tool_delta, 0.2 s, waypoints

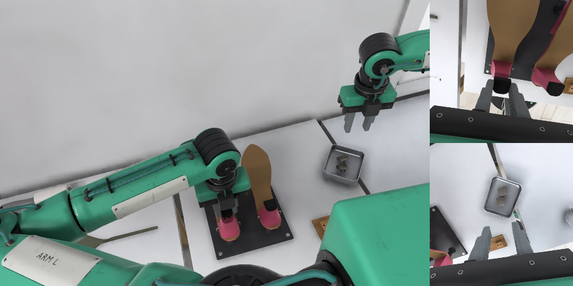R 292 610 558, 0 100 0, 100 0 3, 36. L -50 647 363, 0 100 0, 97 0 23, 27. Camera 1612, -9 75 66, 99 12 0

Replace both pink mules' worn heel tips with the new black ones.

R500500500 L497499510500500500473
